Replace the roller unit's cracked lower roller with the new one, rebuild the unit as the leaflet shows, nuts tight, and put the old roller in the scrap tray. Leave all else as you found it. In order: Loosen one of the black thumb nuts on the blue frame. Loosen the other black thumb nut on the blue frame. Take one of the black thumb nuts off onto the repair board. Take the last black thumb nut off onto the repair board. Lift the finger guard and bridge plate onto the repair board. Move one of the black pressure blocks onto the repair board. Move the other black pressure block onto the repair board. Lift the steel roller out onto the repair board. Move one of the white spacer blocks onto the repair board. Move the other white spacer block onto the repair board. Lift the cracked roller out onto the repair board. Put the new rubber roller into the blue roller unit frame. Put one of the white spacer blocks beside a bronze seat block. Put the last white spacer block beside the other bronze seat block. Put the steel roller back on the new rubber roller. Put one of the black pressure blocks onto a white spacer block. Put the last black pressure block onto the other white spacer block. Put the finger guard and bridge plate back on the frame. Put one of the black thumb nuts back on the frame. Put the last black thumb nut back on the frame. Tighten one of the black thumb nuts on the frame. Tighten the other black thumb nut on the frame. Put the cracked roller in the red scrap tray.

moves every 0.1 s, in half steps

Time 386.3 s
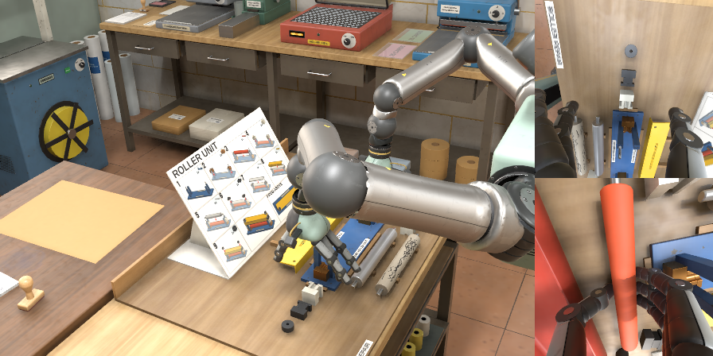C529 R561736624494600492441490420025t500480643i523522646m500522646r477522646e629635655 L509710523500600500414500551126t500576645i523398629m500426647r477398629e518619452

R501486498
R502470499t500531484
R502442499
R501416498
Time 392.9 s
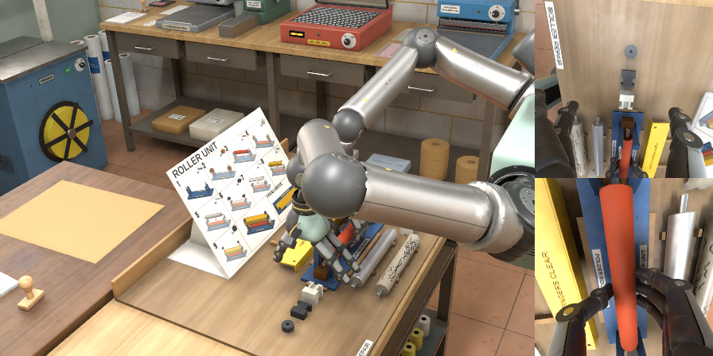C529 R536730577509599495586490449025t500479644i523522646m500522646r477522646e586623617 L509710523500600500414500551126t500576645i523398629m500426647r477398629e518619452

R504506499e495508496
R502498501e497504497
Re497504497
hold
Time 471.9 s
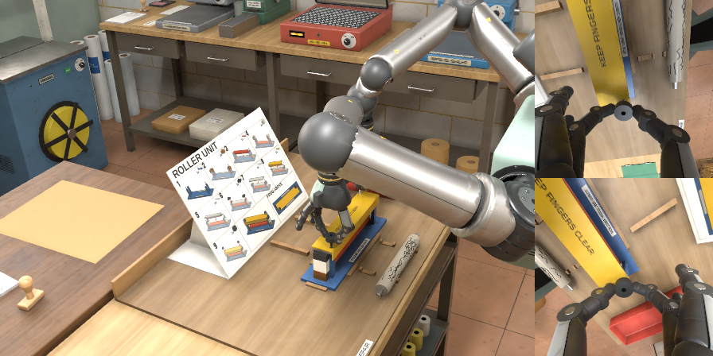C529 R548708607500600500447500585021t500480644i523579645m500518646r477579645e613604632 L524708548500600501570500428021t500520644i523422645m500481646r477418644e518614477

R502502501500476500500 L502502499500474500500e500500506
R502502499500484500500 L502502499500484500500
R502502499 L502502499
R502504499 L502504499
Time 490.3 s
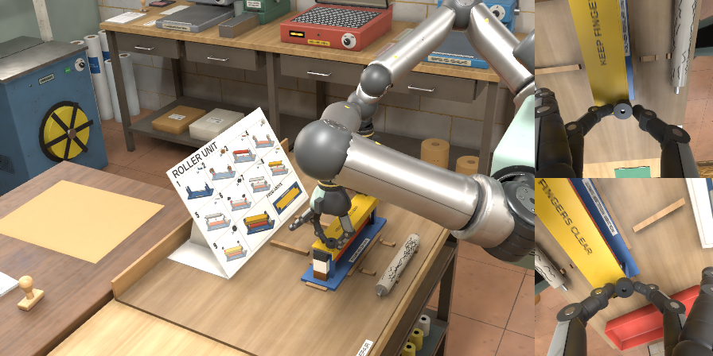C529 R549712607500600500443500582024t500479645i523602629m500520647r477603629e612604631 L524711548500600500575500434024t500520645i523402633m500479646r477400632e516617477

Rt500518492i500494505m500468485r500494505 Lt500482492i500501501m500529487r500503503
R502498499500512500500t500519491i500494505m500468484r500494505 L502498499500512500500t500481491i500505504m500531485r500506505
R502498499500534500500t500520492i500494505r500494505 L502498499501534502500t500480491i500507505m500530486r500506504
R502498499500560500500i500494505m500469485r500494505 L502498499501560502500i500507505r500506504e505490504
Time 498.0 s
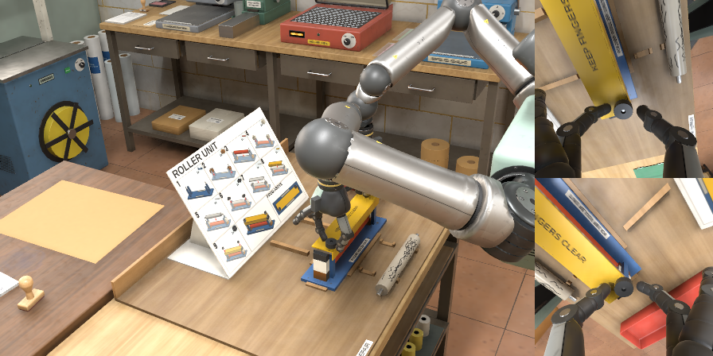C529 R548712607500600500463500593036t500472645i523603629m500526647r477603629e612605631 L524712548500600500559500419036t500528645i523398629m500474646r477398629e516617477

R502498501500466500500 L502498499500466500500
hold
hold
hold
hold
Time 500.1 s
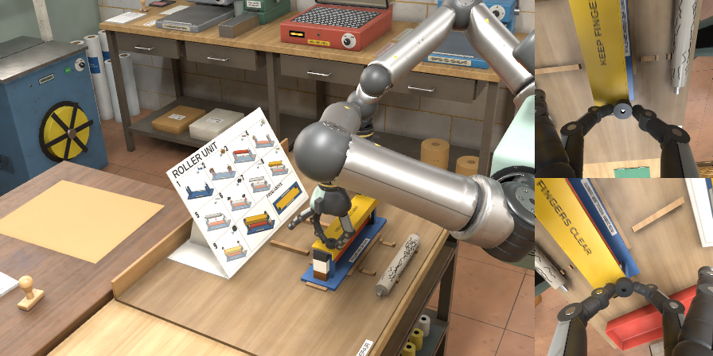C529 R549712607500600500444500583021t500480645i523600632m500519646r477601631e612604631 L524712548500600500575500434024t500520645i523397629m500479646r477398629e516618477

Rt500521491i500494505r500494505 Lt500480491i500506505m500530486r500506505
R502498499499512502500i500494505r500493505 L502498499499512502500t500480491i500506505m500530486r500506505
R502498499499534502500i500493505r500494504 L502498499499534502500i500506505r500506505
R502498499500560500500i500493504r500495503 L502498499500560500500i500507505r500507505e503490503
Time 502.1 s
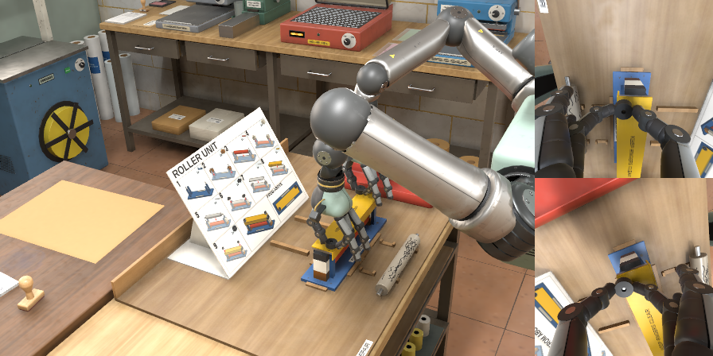C529 R548712607500600500560500420021t500480644i523580645m500519646r477580644e611617640 L524712547500600500422500563020t500520644i523422645m500481646r477421645e524604480

R502498499500602500500 L505498497499602502500
R503498497500602500500e496506501 L503498497500604500500
R505498497500602500500e497494495 L503498497500602500500e497504503
R503498497500602500500 L503498497500602500500
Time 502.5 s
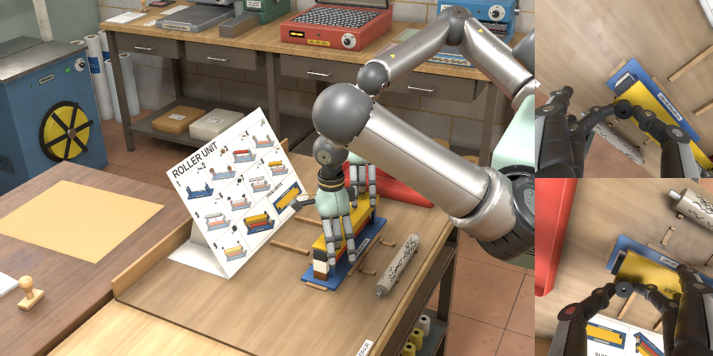C529 R548712607500600500488500401021t500480644i523580645m500519646r477580644e611616639 L524712548500600500488500599020t500520644i523422645m500481646r477421645e524604480

R503498497500602500500e496510501 L503500497500602500500
R503498497500602500500e497498497 L503500497499602502500e495508503
R503498497500602500500e497494495 L503498497500602500500
R503498497500602500500 L503498497500602500500
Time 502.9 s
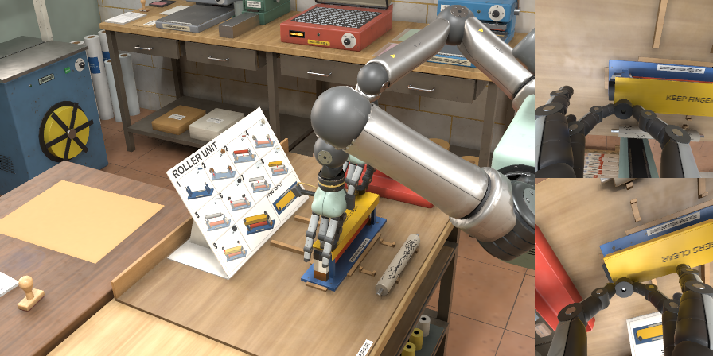C529 R548712607500600500423500436021t500480645i523580645m500518646r477580644e611616639 L524712548500600500559500581020t500520644i523422645m500481646r477421645e524604480

R503498497500602500500e498500499 L503498497500604500500e496506501
R502498499500600500500e497496495 L503498497500602500500
R503498497500602500500 L503500497500602500500
R503498497500592500500e496514505 L502500499500592500500
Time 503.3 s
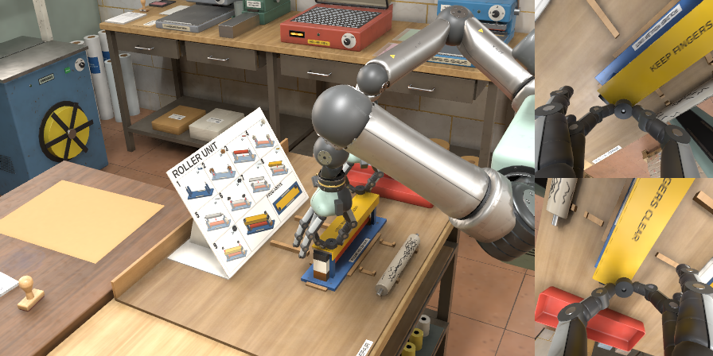C529 R548712607500600500400500507021t500480644i523580645m500519646r477580644e611617640 L524712548499600500599500517020t500519644i523422645m500481646r477421645e524604481

R502498499500574500500 L502498499500574500500
R501498498500548500500 L503498497500548500500
R501498498500522500500 L503498497500522500500
hold
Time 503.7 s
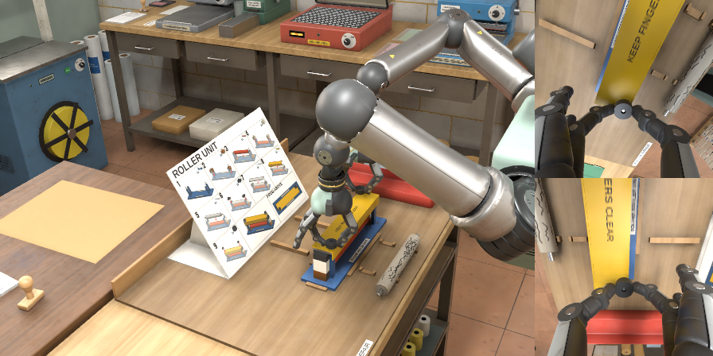C529 R548712607500600500410500544021t500480645i523580645m500518646r477580644e611619640 L524712548499600500598501478020t500519644i523422645m500481646r477421645e526602481

hold
R502498499500496500500t500516494m500476490r500499500 L502498499500496500500t500485494m500523490
R502498499500494500500t500505498m500492497r500499500 L501498498500494500500t500495499m500508498
R502498499500490500500t500499500m500500501r500501500 L501498498500488500500t500501500m500500501
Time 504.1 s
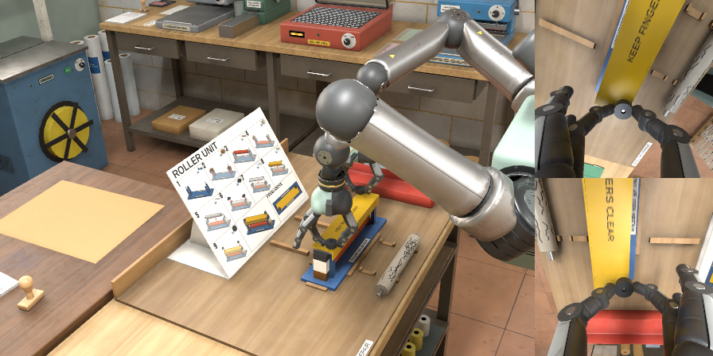C529 R548712607500600500409500542021t500480645i523580645m500519646r477579645e611619640 L524712548500600500598500480021t500520644i523422645m500481646r477421645e526602481

R502498499500482500500m500501500r500501500 L501500498500480500500m500499500
R502498499500462500500t500499500 L501500498500462500500t500501499
R501500498500442500500t500499500m500500499e498488493 L502500499500442500500m500500499
R501500498500418500500t500497500m500502499 L502498499500418500500t500502500m500498500
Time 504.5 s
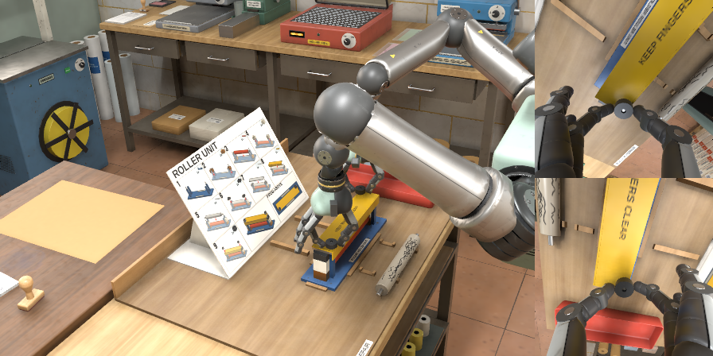C529 R548712607500600500401500516026t500478645i523580645m500521647r477581644e611618640 L524712548500600500600500507026t500522644i523422645m500478646r477421645e524604481

R502498499500402500500t500494500i500508496m500505500r500507496 L501498498502402501500t500504500m500496500
R502498499500396500500t500494500i500513492r500512493e501480488 L500498500502394501500t500504500
R501498498499394502500t500496500i500513492m500503500r500513492 L502500499500394500500t500504500m500498500
R502498499500392500500i500511492m500501500r500511492 L502498499500392500500t500502500i500494497r500494497
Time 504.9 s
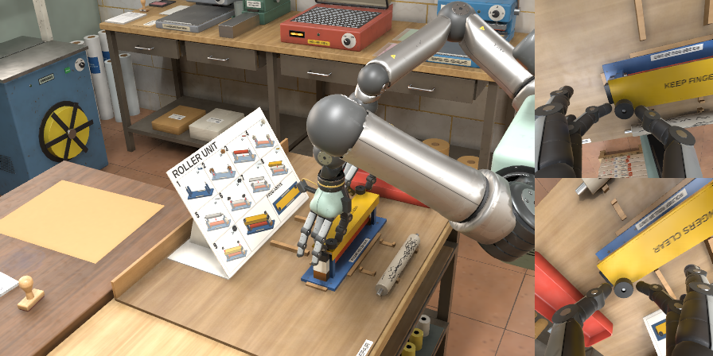C529 R548712607500600500417500444035t500472645i523590639m500526646r477591639e612614638 L524712547500600500567500574033t500526644i523422645m500475646r477421645e521608479

R504498499500392500500i500511491r500508494e497482487 L502498499500392500500i500486492r500486492e490516499
R502498499500392500500i500509493r500508493 L502500501500392500500t500501500i500481488m500499500r500486492
R502498499502392501500i500507495r500507494 L502500499500392500500t500501501i500483488r500487491
R502500499502392501500e497480482 L502498499500392500500i500488491r500488492
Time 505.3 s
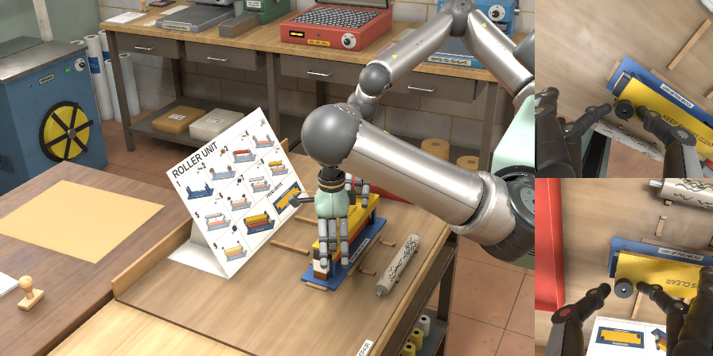C529 R548712607500600500473500404036t500472645i523601631m500526646r477599632e612610635 L524712547500600500503500600034t500527644i523408637m500475646r477409638e519612478

R501498498500392500500r500503498 L502498499500392500500i500493494r500491493
R500498500500392500500e497500497 L502498499500392500500i500496497r500493495e493514502
R500498500500392500500i500502498r500503497 L502500501500392500500
R502500501500394500500i500502498e498502499 L500498500500392500500i500498499
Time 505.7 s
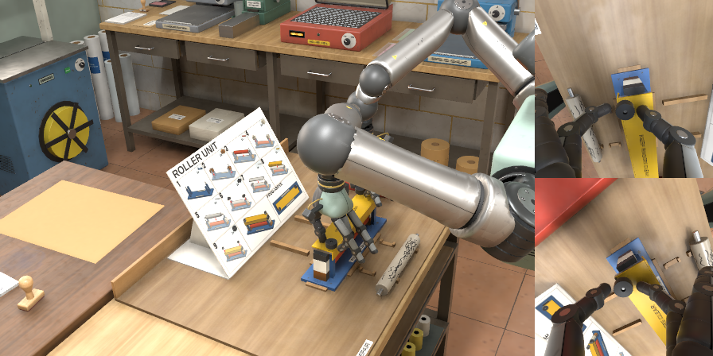C529 R548712607500600500560500420036t500472645i523601631m500526646r477601631e612607633 L524712547500600500423500564035t500527645i523398630m500474646r477398630e517615478

R502498499500392500500 L501498498500392500500e496508501
R502498499500394500500e498500499 L502498499500394500500e505492505
R502498499500392500500e496510505 L502498499500392500500
R504500499500392500500 L502500499500392500500
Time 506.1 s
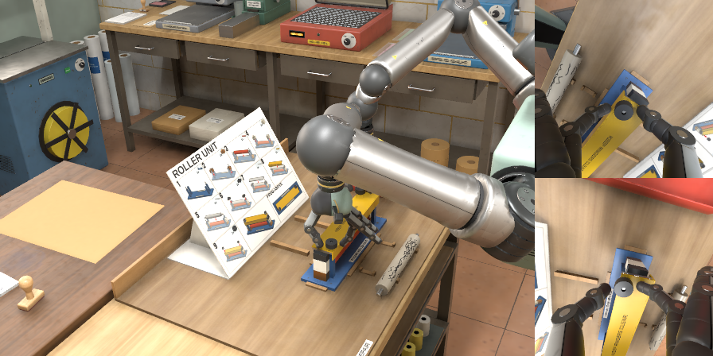C529 R548712607500600500599500487036t500472645i523601631m500526646r477603629e612607633 L524712547500600500401500488035t500527645i523397629m500474646r477398629e517616477

R501498498499392502500e496500499 L502500501500392500500e495508503
R501498498500394500500e498502501 L502500499500394500500e504490507
R502500501500392500500 L502498499500392500500
R502498499500392500500e498506501 L502498499500392500500e498508501
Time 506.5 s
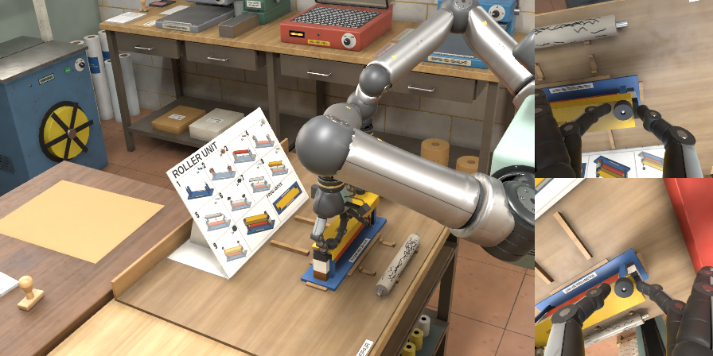C529 R548712607500600500578500563036t500472645i523601631m500526646r477603629e612607633 L524712547500600500439500420035t500527645i523397629m500474646r477398630e517616477

R502498499500392500500 L502498499500392500500e501500504
R502500499500392500500e497506503 L502498499500392500500e505492505
R502498499499392502500 L502498499500392500500
R502498499499392502500 L502498499500390500500e494512500
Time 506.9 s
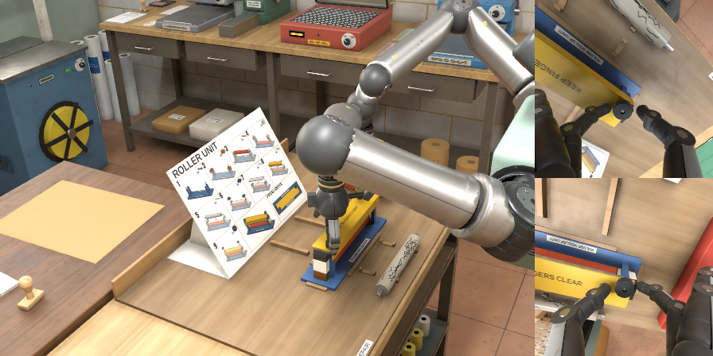C529 R548712607500600500519500598036t500472645i523601631m500526646r477603629e612607633 L524712547500600500505500400035t500527645i523397629m500474646r477398630e517616478

R500498500502396501500 L502500501500394500500
R502498499502414501500 L501500498500414500500
R502498499500436500500 L501498498500438500500
R502498499500466500500 L502498499502466501500
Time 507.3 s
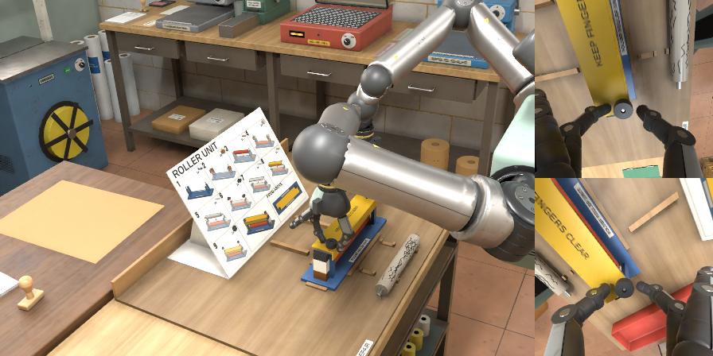C529 R548712607500600500447500585036t500472645i523601631m500526646r477603629e612604630 L524712547500600500572500430035t500527645i523397629m500474646r477398630e515619477

hold
hold
hold
R502500501500500500500t500503500i500502498m500497500 Lt500496500m500503500
Rt500505500m500496500 Lt500494500m500505500
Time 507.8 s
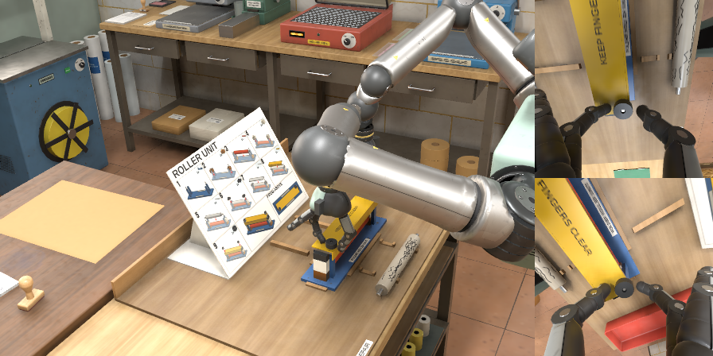C529 R548712607500600500443500582036t500472645i523601631m500526646r477603629e612603630 L524712547500600501575500434035t500527645i523397629m500474646r477398630e515619477

R502498499m500496500
Rt500505500m500496500 Lt500494500m500505500
Rt500505500m500496500 Lt500495500m500505500
Rt500505500m500496500 Lt500495500m500500501
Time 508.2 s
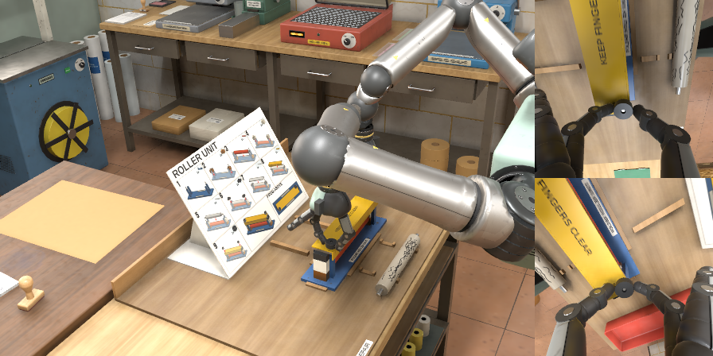C529 R548712607500600500443500582027t500477645i523600631m500521646r477603629e612603630 L524712547500600501575500434025t500521645i523397629m500479647r477398630e515619477

Rt500505500m500501500 Lt500493498i500501501m500510497
Rt500506498i500502498m500489497r500499501 Lt500480491i500503503m500530486r500503502
Rt500519492i500499500m500469486r500495504 Lt500469483i500506505m500546471r500506505
Rt500530483i500496503m500454471r500494505 Lt500467480i500508506m500548466r500506505
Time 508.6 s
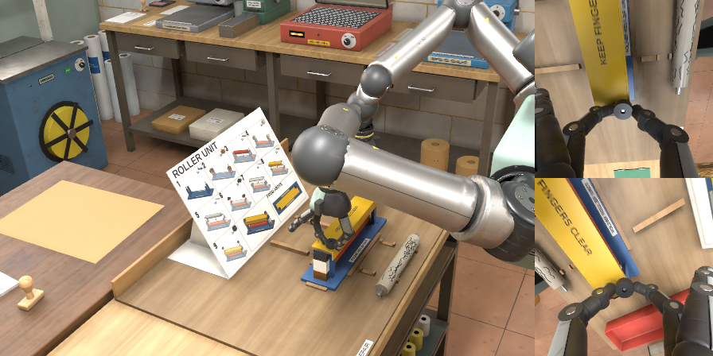C529 R548712607500600500443500582021t500480645i523598633m500519646r477600631e612603630 L524712547500600501575500434020t500519645i523401632m500481646r477401633e515619477

R502498501500508500500t500533481i500494504m500452467r500494505 L502498501500508500500t500466480i500507505m500549466r500506505e504492507
R502498499500524500500t500534480i500495504m500452466r500494505 L502496501500524500500i500506505m500548467r500506505
R502498501500540500500t500533481i500497502r500494505 L502496501499540502500t500467481i500507504r500507505
R502498501500552500500r500493505 L502496501500552500500i500507504r500507505
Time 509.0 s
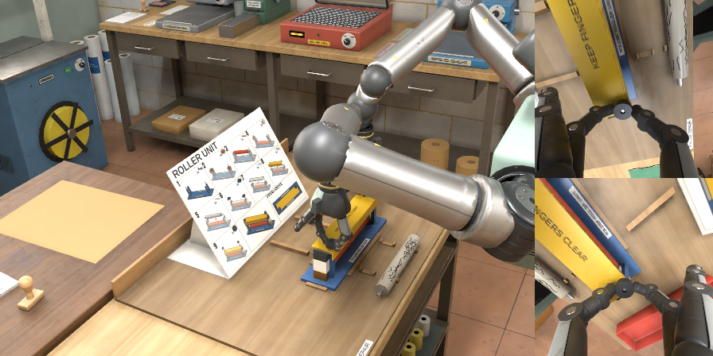C529 R548712607500600500457500590020t500481644i523590639m500519646r477594636e612604631 L524712547500600500563500423019t500518644i523407637m500481646r477407637e516618477

R502498501500558500500i500499500r500493504 L502496501500558500500i500504503r500504503
R502498501500560500500i500497502r500493504 L502496501500560500500r500504502
R502498501499560502500i500495503r500493504 L504496501500560500500r500501501e507488506
R502498501499560502500i500495503r500493504 L504496501500560500500
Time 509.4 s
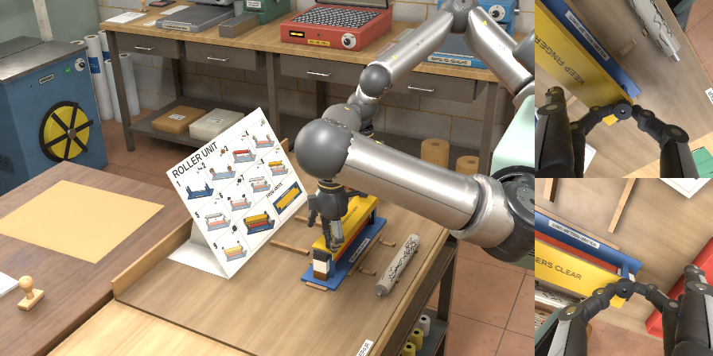C529 R548713607500600500500500600020t500481644i523588641m500519646r477586641e612607633 L524712547500600501524501403019t500518644i523412641m500481646r477413641e517616477

R502496501498558499500i500497501r500493504 L504496501500560500500r500502501
R502496501498560499500i500498501 L504496501498560499500r500501500
R502498499500560500500i500497501 L504496501498560499500
R502498499500558500500i500496502 L504496501500560500500r500502501e507486506
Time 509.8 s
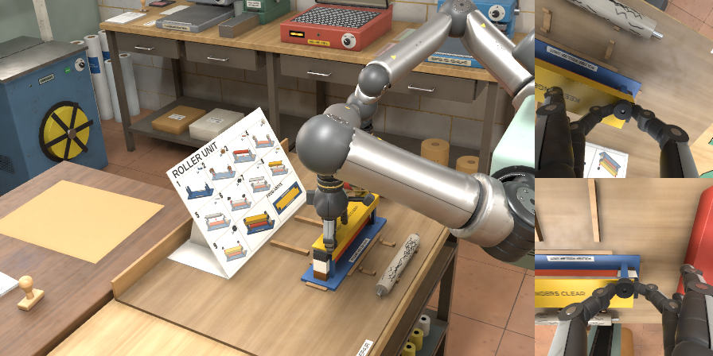C529 R548713607500600500544500590020t500481644i523584643m500519646r477580645e611610635 L524712547500600500480500402019t500518644i523411640m500481646r477414641e517615478

R502496499500558500500 L504496499500560500500r500505502
R504498499499560502500i500496502e499508504 L506496500499560502500
R504498499499560502500 L506496500500560500500
R504496499500560500500 L506496500500560500500r500504502
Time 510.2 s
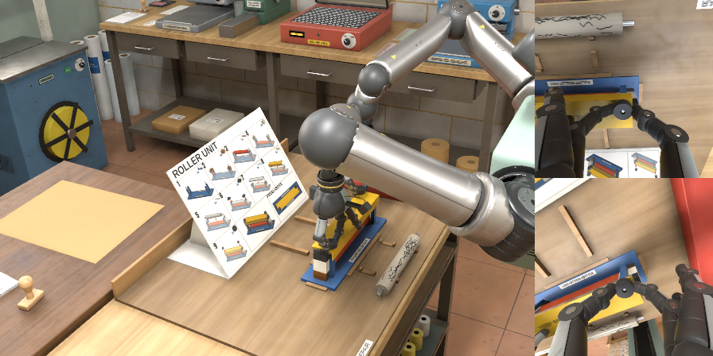C529 R548713607499600500578500562020t500481644i523579645m500519646r477579645e612612637 L524712547500600500439500421019t500518644i523411640m500481646r477419643e519612478

R504498499500560500500 L504496499500560500500
R504498499500560500500 L506496500500560500500e508488508
R504496499500560500500 L507496498500560500500
R504496499499560502500 L507496498500560500500
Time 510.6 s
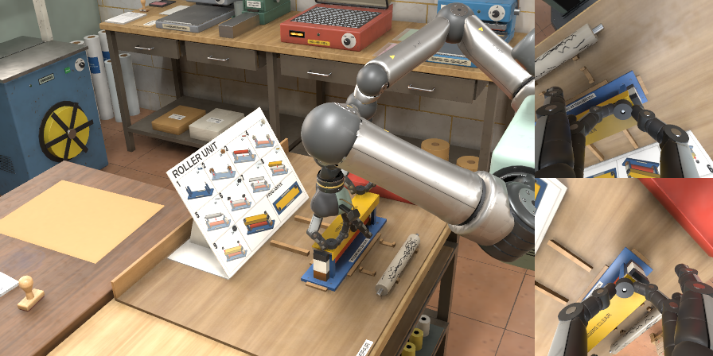C529 R548713607500600500599500517020t500481644i523578645m500519646r477579645e611615638 L524712547500600501408501460019t500518644i523411640m500481646r477422645e520610478

R504496499499560502500 L505496497499560502500
R504496499500560500500 L507496498499560502500
R504496499500560500500e496508501 L507496498498560499500e507486510
R504496499500560500500 L505496497498562499500
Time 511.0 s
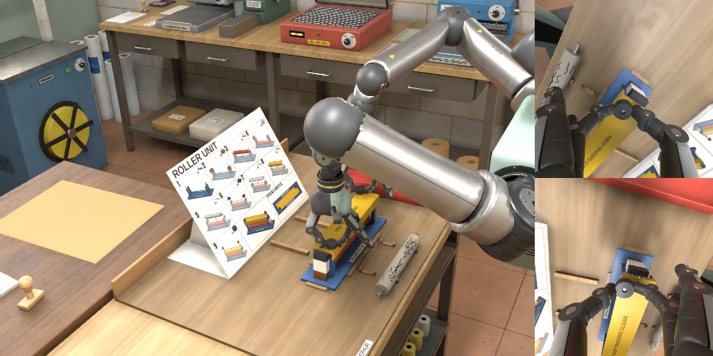C529 R548713607500600500596500472020t500481644i523578645m500519646r477579645e611617639 L524712548500600500400500504019t500518644i523411640m500481646r477422645e521608479

R505496497499560502500e499496498 L505496495499560502500
R505498497499560502500e498490493 L505496495500560500500
R505496497500558500500 L505496495500560500500
R503496497500558500500 L505496495500560500500
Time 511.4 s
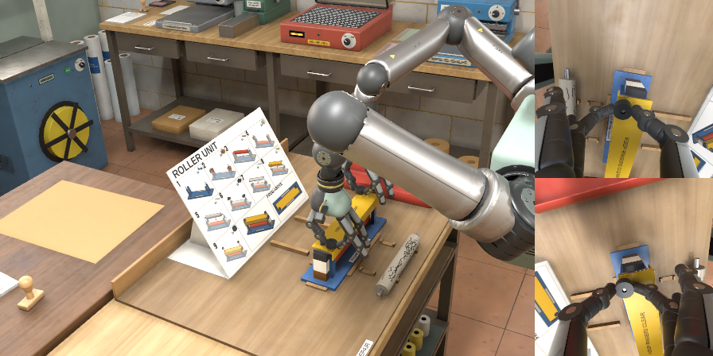C529 R548713607500600500575500433020t500481644i523578645m500519646r477579645e611616639 L524712548500600500412500548019t500518644i523411640m500481646r477422645e522606480

R503496497500560500500 L505496495500560500500
R503496497500560500500e496504499 L505496495499560502500e510488509
R503496497500560500500e498488491 L504496495499560502500
R503496497502560501500 L504496495500560500500e496508501
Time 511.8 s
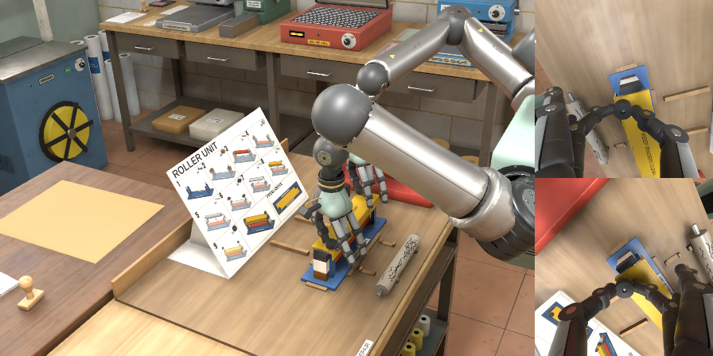C529 R548713607500600500538500408020t500481644i523578645m500519646r477579645e611617639 L524712548500600500442500581020t500518644i523411640m500481646r477422645e524604481

R503496497502560501500 L504496495500560500500
R503496497500560500500 L504496495500560500500
R503496497499560502500e497508503 L504496495499562502500
R503496497500560500500e497494495 L502496494500560500500
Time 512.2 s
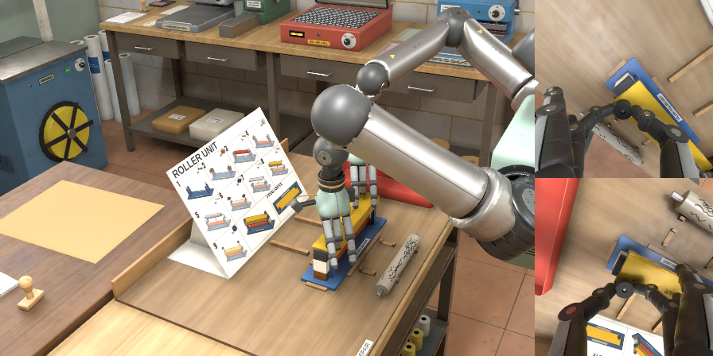C529 R548713607500600500500500400020t500481644i523578645m500519646r477579645e611618640 L524712548500600500477500597020t500518644i523411640m500481646r477422645e524604481

R501496496500562500500e496488491 L502496494500560500500e492512498
R501496496500560500500 L502496494500560500500
R501496496502552501500 L502496494500552500500
R501496496502536501500 L502496494499536502500
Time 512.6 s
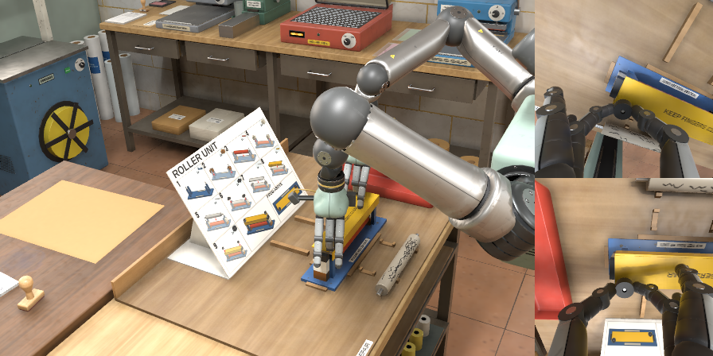C529 R548713607500600500456500410020t500481644i523578645m500519646r477579645e611617640 L524712548500600500522500598020t500518644i523411640m500481646r477422645e523605480

R501496496500526500500 L502496494499526502500
R501496496500522500500 L502496494500522500500
R501498496502492501500 L501498496500492500500
hold
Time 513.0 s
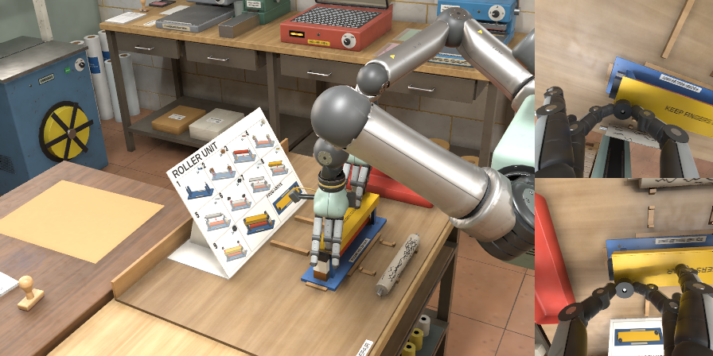C529 R548713607500600500454500411020t500481644i523578645m500519646r477579645e611618640 L524712548500600499525501597019t500518644i523411640m500481646r477422645e524605481

L501498496
hold
hold
R501498496498516499500
R501498496498532499500e498492493
